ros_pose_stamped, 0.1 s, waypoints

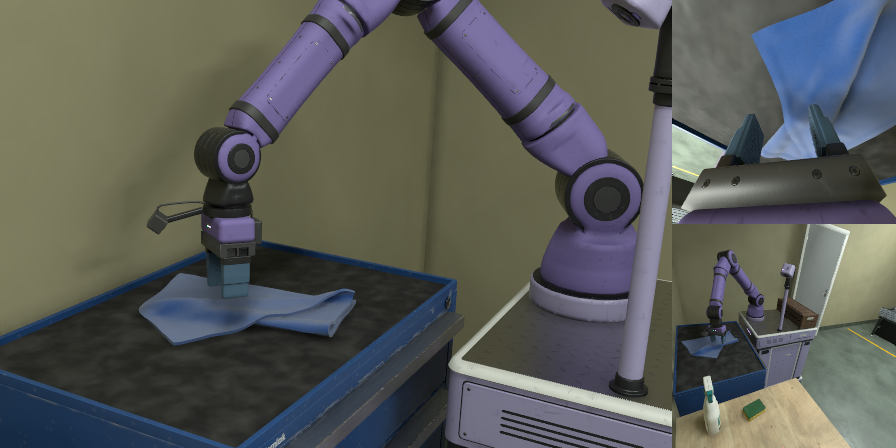R 655 390 1037, -5 6 -100, 80 -60 -7, 57. Camera -49 1394 1481, 45 -85 -28, -88 -48 4
pose: {position: {x: 0.6554, y: 0.3905, z: 1.0365}, orientation: {x: -0.894, y: -0.447, z: 0.007, w: 0.036}}
gripper: {position: 0.0574}

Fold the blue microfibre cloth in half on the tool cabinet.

pose: {position: {x: 0.6744, y: 0.4259, z: 1.0126}, orientation: {x: -0.850, y: -0.527, z: 0.006, w: 0.003}}
gripper: {position: 0.0604}
